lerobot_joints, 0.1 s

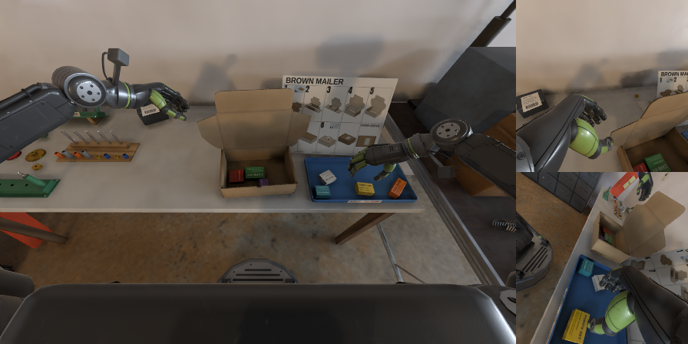R joints 45 73 -52 91 113 -68 -70, 425 -361 809, 0 1 -100, 26 97 1, 63, tips 15 8 124, 21 86 126, 4 86 125, -12 86 122, -28 88 109. L joints 83 67 -79 102 89 -43 53, 548 227 969, 5 -64 -77, -100 -8 0, 33, tips 15 -23 124, 21 -70 126, 4 -70 125, -12 -70 122, -28 -72 109. Torso joints 343. Base. Head 0 55. Camera 94 0 1300, 57 0 -82, 0 -100 0
{"right_j1.pos": 44.9, "right_j2.pos": 73.5, "right_j3.pos": -51.7, "right_j4.pos": 91.0, "right_j5.pos": 113.3, "right_j6.pos": -68.4, "right_j7.pos": -69.6, "right_grip.pos": 65, "right_thumb_x.pos": 14.7, "right_thumb_y.pos": 8.0, "right_thumb_z.pos": 124.4, "right_index_x.pos": 21.4, "right_index_y.pos": 86.0, "right_index_z.pos": 125.5, "right_middle_x.pos": 4.0, "right_middle_y.pos": 85.6, "right_middle_z.pos": 125.5, "right_ring_x.pos": -12.3, "right_ring_y.pos": 86.2, "right_ring_z.pos": 121.9, "right_little_x.pos": -28.1, "right_little_y.pos": 88.1, "right_little_z.pos": 109.0, "left_j1.pos": 82.6, "left_j2.pos": 67.3, "left_j3.pos": -78.9, "left_j4.pos": 102.2, "left_j5.pos": 89.4, "left_j6.pos": -42.6, "left_j7.pos": 52.8, "left_grip.pos": 34, "left_thumb_x.pos": 15.0, "left_thumb_y.pos": -22.8, "left_thumb_z.pos": 124.4, "left_index_x.pos": 21.0, "left_index_y.pos": -70.3, "left_index_z.pos": 125.5, "left_middle_x.pos": 4.1, "left_middle_y.pos": -70.4, "left_middle_z.pos": 124.9, "left_ring_x.pos": -12.1, "left_ring_y.pos": -70.2, "left_ring_z.pos": 121.7, "left_little_x.pos": -27.6, "left_little_y.pos": -72.5, "left_little_z.pos": 109.4, "t1.pos": 342.6, "forward.pos": 0.0, "left.pos": 0.0, "turn_left.pos": 0.0, "pan.pos": 0.1, "tilt.pos": 55.0}

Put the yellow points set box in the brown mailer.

{"right_j1.pos": 46.5, "right_j2.pos": 72.6, "right_j3.pos": -55.3, "right_j4.pos": 82.8, "right_j5.pos": 116.4, "right_j6.pos": -73.5, "right_j7.pos": -82.8, "right_grip.pos": 66, "right_thumb_x.pos": 14.6, "right_thumb_y.pos": 8.1, "right_thumb_z.pos": 124.4, "right_index_x.pos": 21.3, "right_index_y.pos": 86.1, "right_index_z.pos": 125.5, "right_middle_x.pos": 4.0, "right_middle_y.pos": 85.8, "right_middle_z.pos": 125.5, "right_ring_x.pos": -12.3, "right_ring_y.pos": 86.3, "right_ring_z.pos": 122.0, "right_little_x.pos": -28.0, "right_little_y.pos": 88.4, "right_little_z.pos": 108.9, "left_j1.pos": 82.8, "left_j2.pos": 67.2, "left_j3.pos": -78.8, "left_j4.pos": 102.1, "left_j5.pos": 89.5, "left_j6.pos": -42.8, "left_j7.pos": 52.8, "left_grip.pos": 34, "left_thumb_x.pos": 15.5, "left_thumb_y.pos": -22.4, "left_thumb_z.pos": 123.8, "left_index_x.pos": 21.0, "left_index_y.pos": -70.2, "left_index_z.pos": 125.6, "left_middle_x.pos": 4.1, "left_middle_y.pos": -70.3, "left_middle_z.pos": 124.9, "left_ring_x.pos": -12.1, "left_ring_y.pos": -69.7, "left_ring_z.pos": 121.2, "left_little_x.pos": -27.7, "left_little_y.pos": -72.6, "left_little_z.pos": 109.4, "t1.pos": 340.7, "forward.pos": -0.1, "left.pos": 0.0, "turn_left.pos": 0.0, "pan.pos": 0.0, "tilt.pos": 55.0}
